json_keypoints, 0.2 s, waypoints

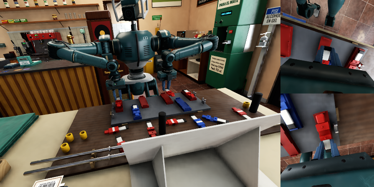R 314 -175 74, 0 0 -100, 0 -100 0, 21. L 305 144 92, -13 0 -99, -9 100 1, 23. Base. Camera 1054 -136 438, -90 13 -43, 17 98 -7
{"right": {"points": [314.7, -175.1, 193.6, 314.2, -154.9, 73.5, 314.2, -195.6, 73.6]}, "left": {"points": [320.7, 143.5, 211.5, 303.5, 165.0, 92.7, 307.1, 122.4, 92.2]}, "base": [0.0, 0.0, 0.000]}

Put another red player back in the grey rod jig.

{"right": {"points": [314.8, -174.9, 193.8, 314.3, -165.0, 73.8, 314.3, -185.0, 73.8]}, "left": {"points": [311.1, 135.3, 197.6, 293.9, 144.8, 78.8, 294.0, 124.8, 78.9]}, "base": [-0.1, 0.1, 0.000]}
